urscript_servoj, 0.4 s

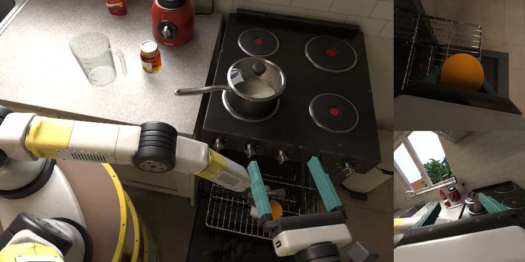R joints 63 27 25 97 62 91 62, 559 -310 952, 42 91 -7, 90 -42 -14, 110. L joints -35 93 -9 49 27 19 142, 699 -317 355, 29 -35 -89, -77 -64 0, 78. Camera 301 -398 1434, 29 43 -86, 84 -55 1
servoj([1.1046, 0.4630, 0.4352, 1.6874, 1.0869, 1.5936, 1.0844]) # right
rq_move(0) # right
servoj([-0.6188, 1.6306, -0.1564, 0.8482, 0.4687, 0.3231, 2.4732]) # left
rq_move(75) # left

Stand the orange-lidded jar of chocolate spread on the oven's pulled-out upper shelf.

servoj([1.1036, 0.4653, 0.4351, 1.6849, 1.0863, 1.5933, 1.0856]) # right
servoj([-0.6174, 1.6414, -0.1566, 0.8411, 0.4693, 0.3202, 2.4728]) # left
rq_move(1) # left
